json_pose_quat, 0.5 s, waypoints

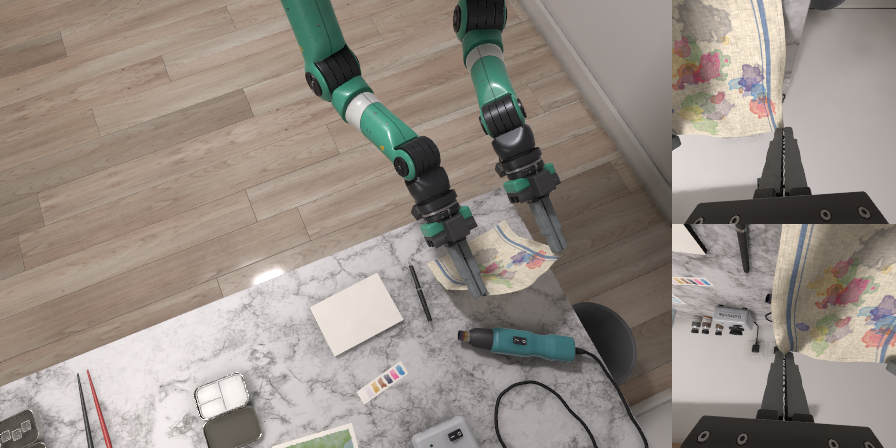R 606 -84 136, 92 9 -39, -10 100 1, 2. L 591 84 136, 92 8 -39, -9 100 -1, 1. Base. Camera 691 -378 989, -31 13 -94, 38 92 0
{"right": {"position": [0.606, -0.084, 0.136], "rotation": [0.551, -0.039, 0.833, 0.029], "gripper": 0.002}, "left": {"position": [0.591, 0.084, 0.136], "rotation": [0.550, -0.043, 0.834, 0.021], "gripper": 0.001}, "base": [0.000, 0.000, 0.000]}

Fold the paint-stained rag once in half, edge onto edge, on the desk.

{"right": {"position": [0.577, -0.082, 0.192], "rotation": [0.586, -0.040, 0.809, 0.028], "gripper": 0.000}, "left": {"position": [0.561, 0.090, 0.193], "rotation": [0.587, -0.037, 0.808, 0.028], "gripper": 0.002}}
